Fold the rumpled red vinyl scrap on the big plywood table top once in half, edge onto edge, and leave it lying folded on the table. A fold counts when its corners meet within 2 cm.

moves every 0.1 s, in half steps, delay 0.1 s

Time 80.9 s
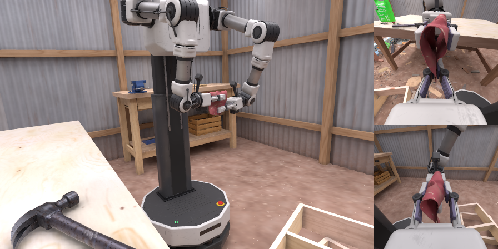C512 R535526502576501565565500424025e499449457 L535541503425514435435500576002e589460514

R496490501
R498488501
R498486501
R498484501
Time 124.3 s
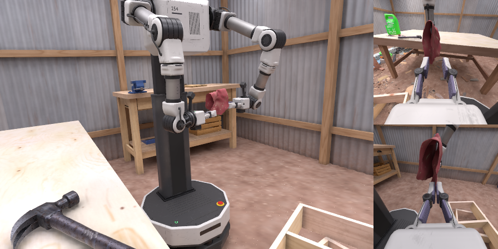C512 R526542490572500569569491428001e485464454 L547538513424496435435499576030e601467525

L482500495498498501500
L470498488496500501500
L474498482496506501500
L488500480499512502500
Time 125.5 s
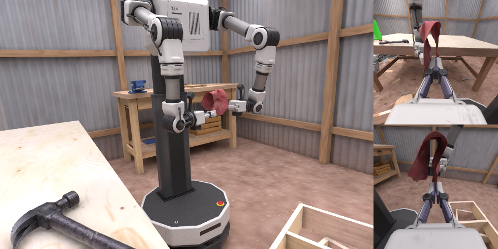C512 R526542490572500569569491428001e485464454 L536538504413491451451500587000e591466518

hold
hold
hold
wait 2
L499500502500502500520
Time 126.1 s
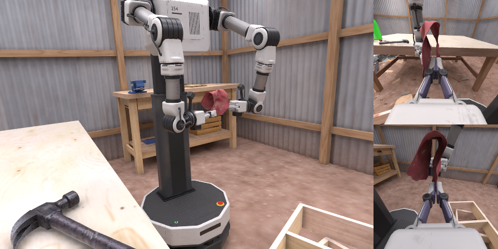C512 R526542490572500569569491428001e486464454 L537538504413491451451500587000e591466518

hold
L497500505
L498500507
L500500506
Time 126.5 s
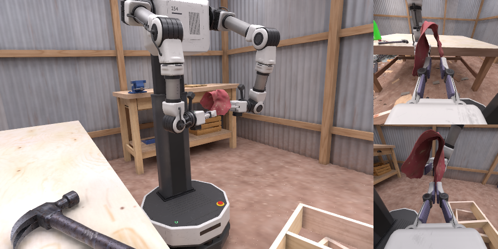C512 R526542490572500569569491428001e486464454 L537538505413491452452500588020e591466518

hold
L498498501
hold
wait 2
L497500505502488499500
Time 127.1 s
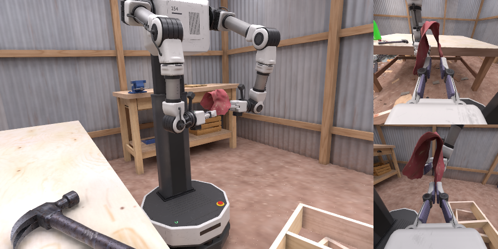C512 R526542490572500569569491428001e486464454 L537538505413491452452500588020e592466518

L498500509502476499500
L499500513500470500500
L499500513499470498500
L500500508499482498500
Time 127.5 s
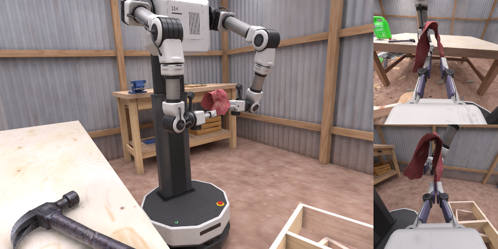C512 R526542490572500569569491428001e486464454 L537538507420492440440500580020e592468519

L499500504500494500500
L498500501
hold
hold
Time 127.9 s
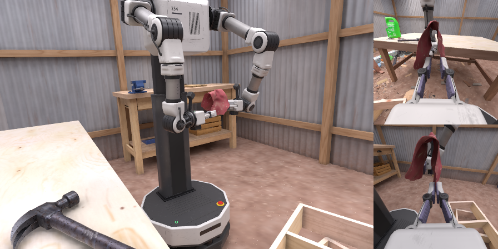C512 R526542490572500569569491428001e486464454 L537538508426492433433500574020e592469520

hold
L496498501
hold
L496498499
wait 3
L497494505498496501509
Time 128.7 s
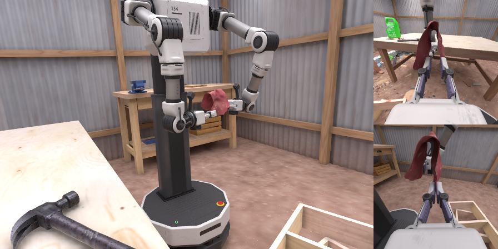C512 R526542490572500569569491428001e486464454 L537538508426492434433500575020e591469520

L496486509498492501500
L497482511500490500500
L498484509500492500500
L497490505
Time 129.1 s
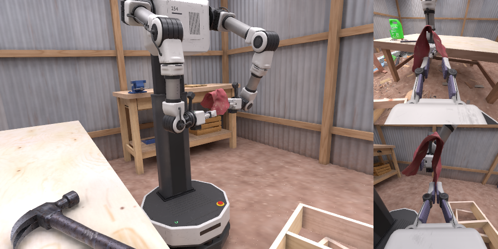C512 R526542490572500569569491428001e486464454 L537535509429492430430500571029e591469519

hold
hold
hold
hold
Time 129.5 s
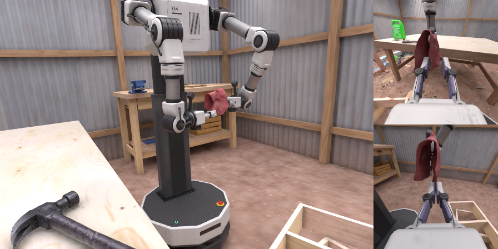C512 R526543490572500569569491428001e486464454 L537534510430491429429500570029e591468519

L493506498500502500500
L490512494500506500500
L490514493500510500500
L492514492500512500471
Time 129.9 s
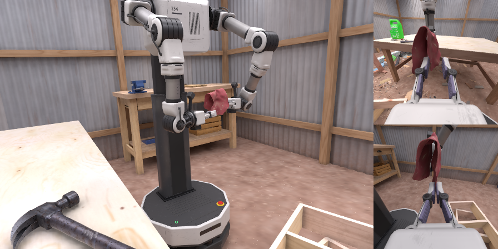C512 R526542490572500569569491428001e486464454 L536536509428491431431500572029e591469519

L496508493
L501502496500502500500
L503500495
L503500495
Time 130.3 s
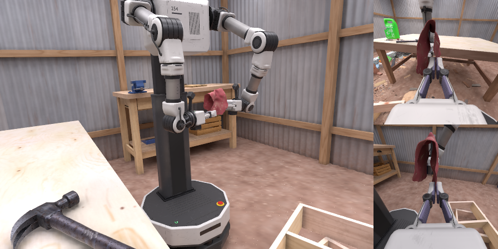C512 R526542490572500569569491428001e486464454 L536537508425491435434500575002e590469519

L501498496
hold
hold
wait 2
L502498501504500493500
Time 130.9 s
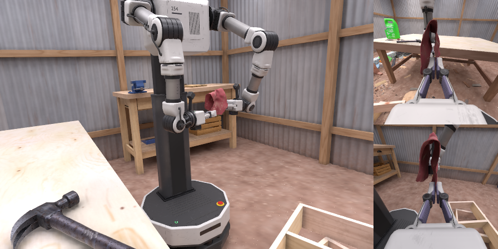C512 R526542490572500569569491428001e486464454 L536537507425491434434500575002e590469519

L509496504511498487500
L514492505517494481500
L514488505521492478500
L514486505523492477500
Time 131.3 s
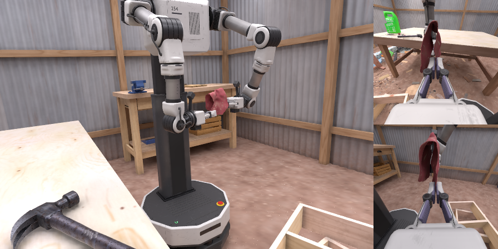C512 R526543490572500569569491428001e486465454 L539536507426502432432500574001e593463518

L514486505523492477500
L512486505523492477500
L510484506521492478500
L510484506520494482500
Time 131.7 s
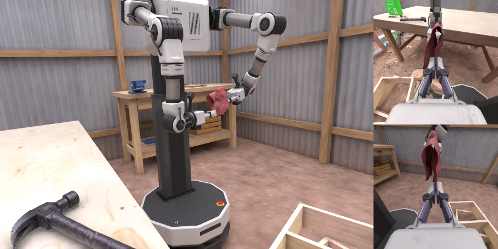C512 R526542490572500569569491428001e486465454 L542533508433526430428500569001e597450515

L507488504519496484500
L503490503515498487500
L501492502511498489500
L501494502
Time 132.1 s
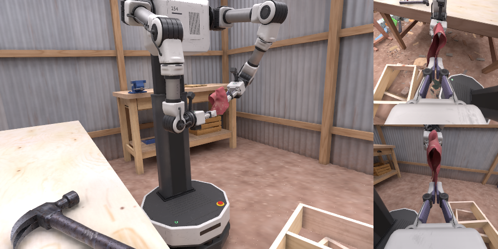C512 R526542490572500569569491428001e486465454 L544531509440543433425500566001e596439512

L498498501501500498500
hold
L498500501
hold
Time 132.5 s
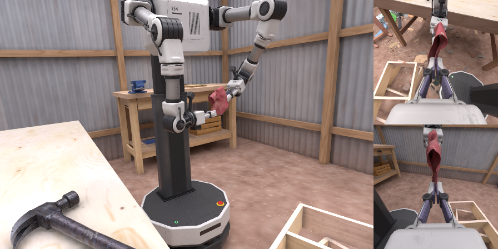C512 R526542490572500569569491428001e486464454 L544530510442547434425500566001e595437511

hold
hold
L501492502507498494500
L503486503515498487500
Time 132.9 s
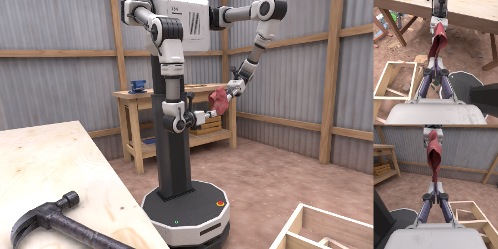C512 R526543490572500569569491428001e486464454 L545530510442548434425500566001e595437511

L502484501520500484500
L501484502520500482500
L501486504519500484500
L501488504515500487500
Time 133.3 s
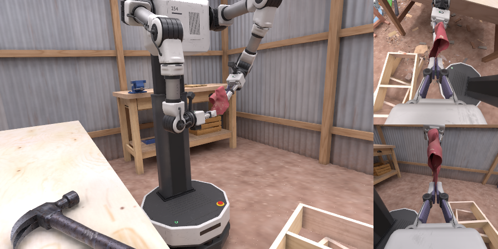C512 R526542490572500569569491428001e486465454 L546527510449563441425500566001e589426507

L501492502508500492500
hold
hold
hold
L494508500491500507500
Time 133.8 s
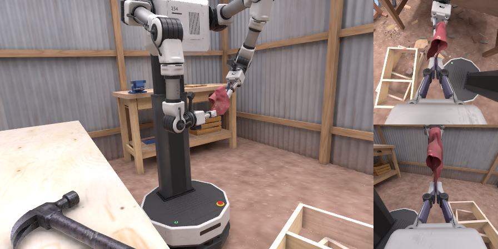C512 R526542490572500569569491428001e486464454 L546525510452568445425500566002e584419505

L489516499481500516500
L491520496475504522500
L491520496473508524500
L489518497474510526500
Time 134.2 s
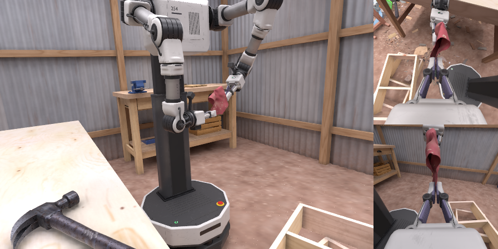C512 R526542490572500569569491428001e486464454 L545528510445557439426500567002e591430508

L484518496474512526500
L482518495474514526500
L484516494474514526500
L486514494478510525500
